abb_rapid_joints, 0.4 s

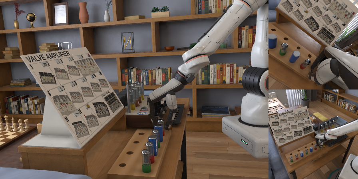R joints -12 -11 142 -58 29 67, 493 34 821, 0 0 -100, 93 -36 0, 2, tips 22 49 176, 23 83 178, 9 62 105, -14 57 94, -30 56 84. Torso joints 377. Base. Camera 700 1028 1178, -10 -98 -20, -99 12 -6
MoveAbsJ [-11.5,-11.0,142.0,-57.5,28.6,67.1], vmax, fine, tool0;
g_MoveTo 2.5;
Set_thumb [21.5,48.8,176.3];
Set_index [22.5,83.2,178.0];
Set_middle [8.9,62.0,104.8];
Set_ring [-13.9,56.7,93.6];
Set_little [-30.3,55.7,84.4];
Set_torso [377.1];
Set_base [0.0,0.0,0.0];

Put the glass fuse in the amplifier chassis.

MoveAbsJ [-11.6,-10.4,142.4,-59.2,28.0,69.4], vmax, fine, tool0;
g_MoveTo 0.0;
Set_thumb [21.3,53.5,176.6];
Set_index [22.6,80.9,177.8];
Set_middle [8.9,62.0,105.8];
Set_ring [-13.6,56.7,94.0];
Set_little [-30.1,56.2,84.7];
